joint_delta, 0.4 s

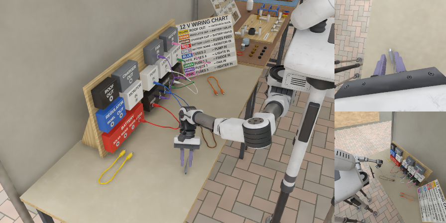R joints -92 101 105 122 108 94 39, 540 329 45, -17 47 -87, 94 34 0, 24. Torso joints 662. Base. Camera 145 1166 1051, 39 -69 -61, -88 -46 -4

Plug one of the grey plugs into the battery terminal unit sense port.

R510491512487502503487500 B500500500
